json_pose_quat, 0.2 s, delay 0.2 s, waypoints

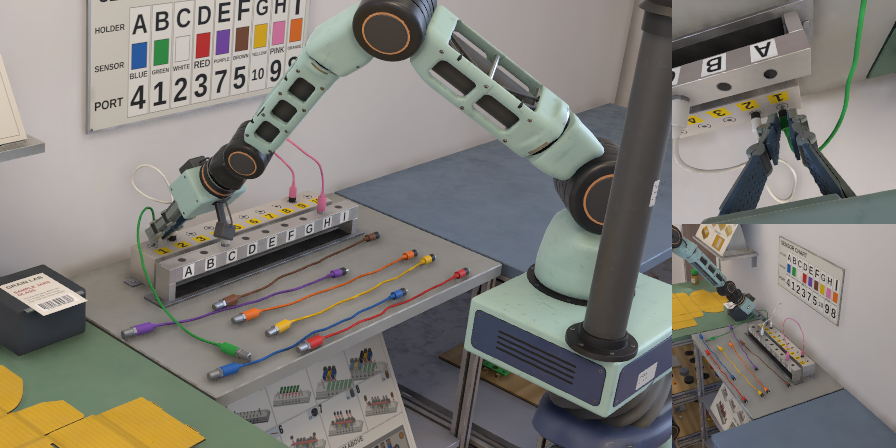R 689 197 95, 70 0 -72, -1 100 -1, 13. Base. Camera -614 1305 855, 59 -70 -39, -74 -67 9
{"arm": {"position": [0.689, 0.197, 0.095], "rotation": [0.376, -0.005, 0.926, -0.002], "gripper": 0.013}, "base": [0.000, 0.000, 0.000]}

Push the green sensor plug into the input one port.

{"arm": {"position": [0.689, 0.197, 0.082], "rotation": [0.375, -0.006, 0.927, -0.003], "gripper": 0.000}}
